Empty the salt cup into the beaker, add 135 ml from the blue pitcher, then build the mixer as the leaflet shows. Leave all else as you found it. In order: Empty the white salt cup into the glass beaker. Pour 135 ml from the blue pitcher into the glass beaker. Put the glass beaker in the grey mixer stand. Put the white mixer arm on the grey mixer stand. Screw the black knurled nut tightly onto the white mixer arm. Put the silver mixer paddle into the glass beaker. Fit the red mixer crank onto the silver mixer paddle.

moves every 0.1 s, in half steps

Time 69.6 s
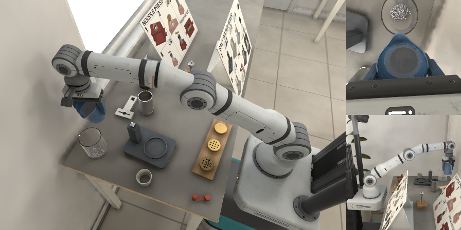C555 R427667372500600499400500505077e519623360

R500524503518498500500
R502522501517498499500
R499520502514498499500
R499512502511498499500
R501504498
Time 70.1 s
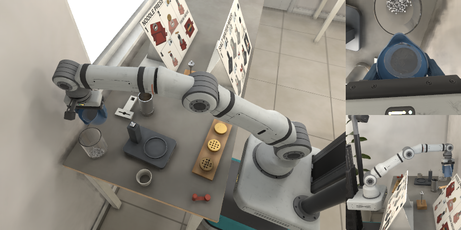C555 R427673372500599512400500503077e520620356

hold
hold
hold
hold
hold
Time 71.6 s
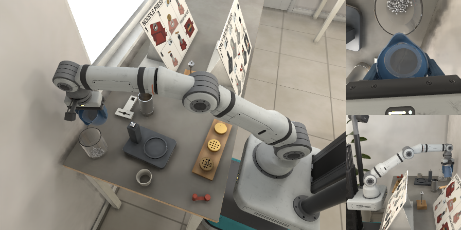C555 R427673372500599512400500503077e520620356

R501494498507500501500
R501494498513500501500
R501494498516500500500
R502494501514500499500
R501494498514500499500
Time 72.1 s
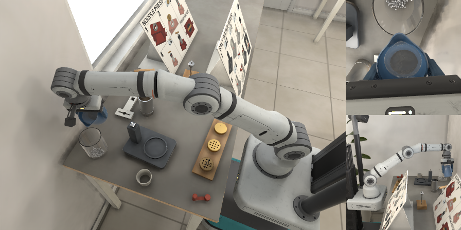C555 R427673372500597523400500503077e520619353

R500494497514500499500
R501494498513500501500
R502494501511500499500
R503494500511500499500
R501494498510500501500
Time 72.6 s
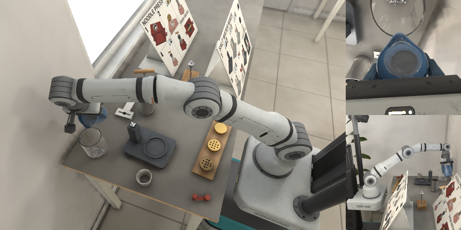C555 R427672372501594533400500503077e520619350

R501494498508500499500
R502494501507500501500
R502496501508500499500
R502492501508500499500
R500494500506500500500
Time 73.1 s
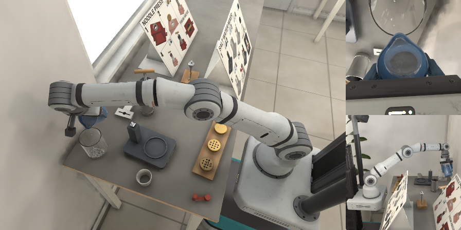C555 R427672372501592540400500503077e520619348

R502496501506500500500
R503494500508500499500
R501492498508500499500
R500494500508500499500
R502494501507500501500
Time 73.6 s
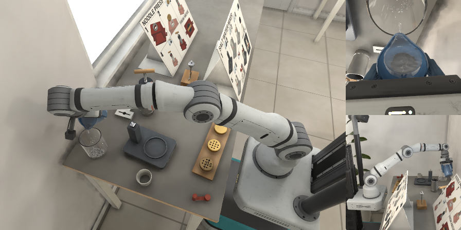C555 R427671373502589545400500503077e520620347

R503494500507500501500
R503494500507500501500
R502494501507500501500
R501494498506500500500
R501496498506500500500
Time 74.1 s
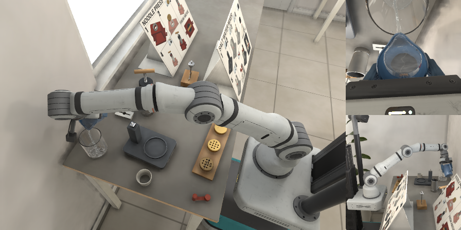C555 R427671373501587550400500503077e520619346

R501496498506500500500
R501494498506500500500
R500494500
R500496500503500500500
hold
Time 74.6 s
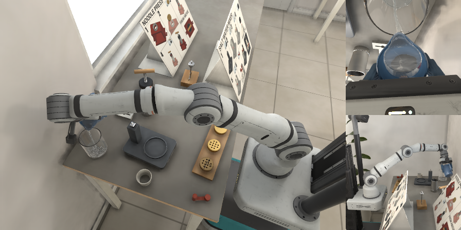C555 R427671373502585553400500503077e520620345

hold
hold
hold
hold
hold
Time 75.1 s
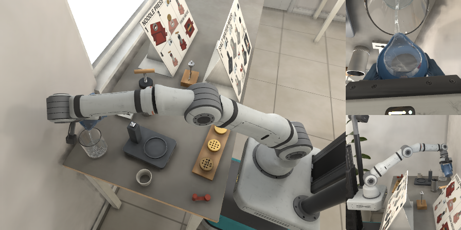C555 R427671373501585553400500503077e520620345

hold
hold
hold
hold
hold
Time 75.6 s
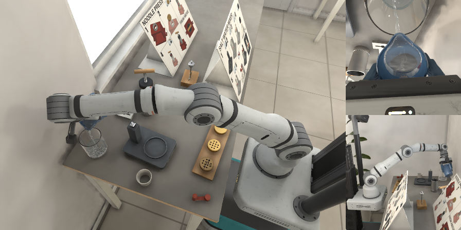C555 R427671373501585553400500503076e520620345

hold
hold
hold
hold
hold
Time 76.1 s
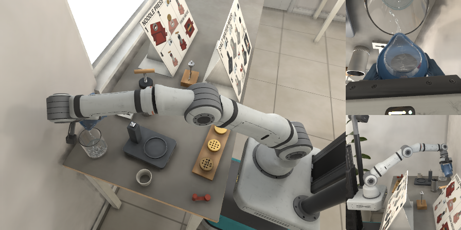C555 R427671373501585553400500503076e520620345

hold
hold
hold
hold
hold
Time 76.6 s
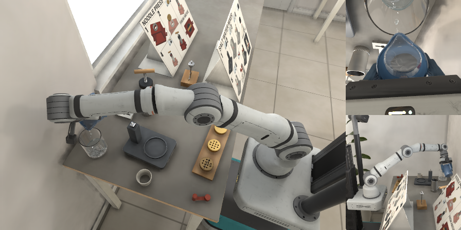C555 R427671373501585553400500503076e520620345

hold
hold
hold
hold
hold
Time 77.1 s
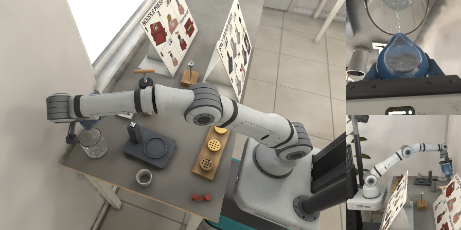C555 R427671373501585553400500503076e520620345

hold
hold
hold
hold
hold
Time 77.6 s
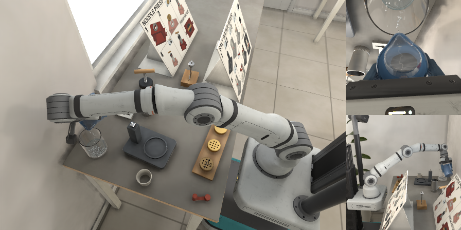C555 R427671373501585553400500503076e520620345

hold
hold
hold
hold
hold
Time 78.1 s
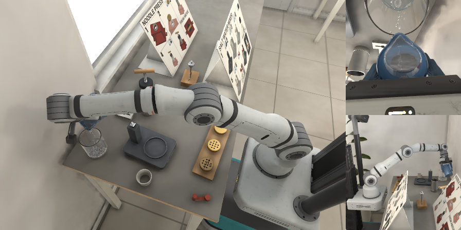C555 R427671373501585553400500503076e520620345

hold
hold
hold
hold
hold
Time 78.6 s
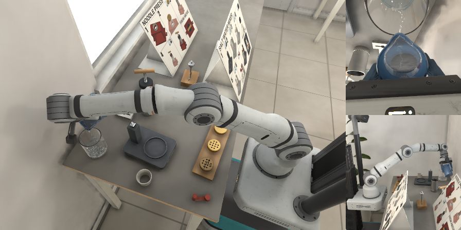C555 R427671373501585553400500503076e520620345

hold
hold
hold
hold
hold
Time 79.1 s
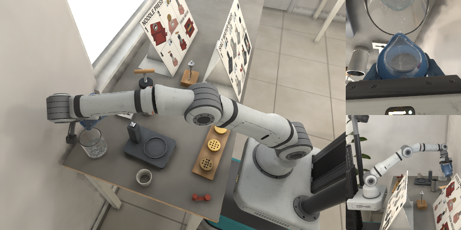C555 R427671373501585553400500503076e520620345

hold
hold
hold
hold
hold
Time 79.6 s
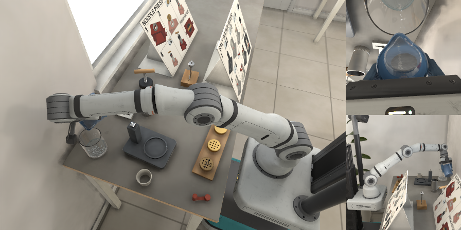C555 R427671373501585553400500503076e520620345

hold
hold
hold
hold
hold
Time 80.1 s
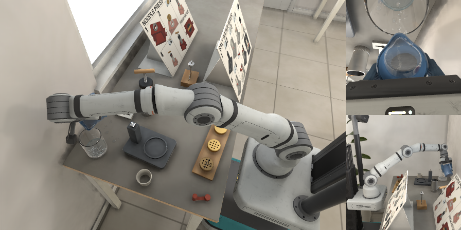C555 R427671373501585553400500503076e520620345

hold
hold
hold
hold
hold
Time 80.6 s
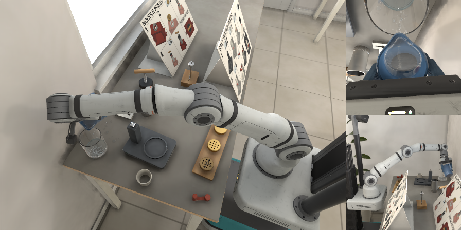C555 R427671373501585553400500503076e520620345

hold
hold
hold
hold
hold
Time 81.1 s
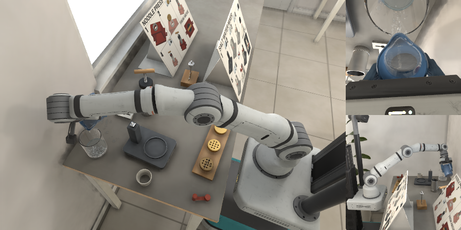C555 R427671373501585553400500503076e520620345

hold
hold
hold
hold
hold
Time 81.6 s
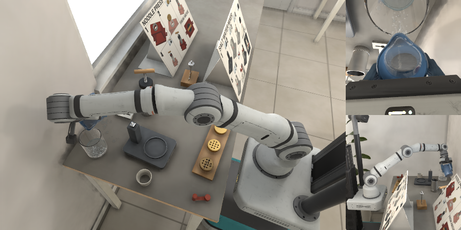C555 R427671373501585553400500503076e520620345

hold
hold
hold
hold
hold
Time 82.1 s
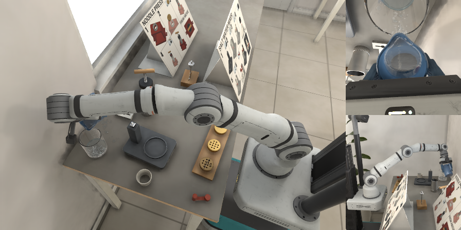C555 R427671373501585553400500503076e520620345

hold
hold
hold
hold
hold
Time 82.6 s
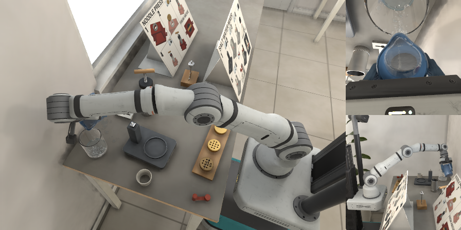C555 R427671373501585553400500503076e520620345

hold
hold
hold
hold
hold
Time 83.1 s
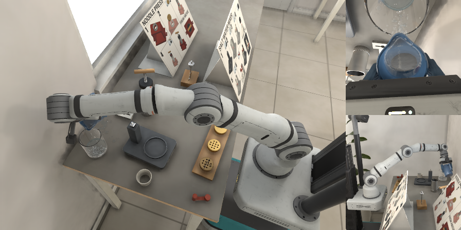C555 R427671373501585553400500503076e520620345

hold
hold
hold
hold
hold
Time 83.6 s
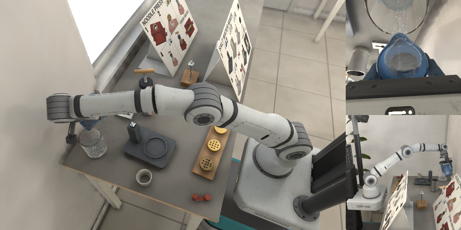C555 R427671373501585553400500503076e520620345

hold
hold
hold
hold
hold
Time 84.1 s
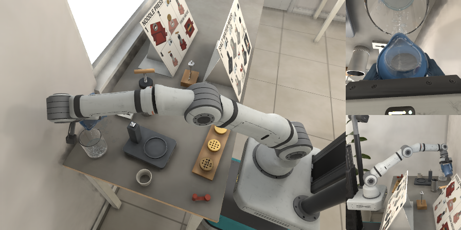C555 R427671373501585553400500503076e520620345

hold
hold
hold
hold
hold
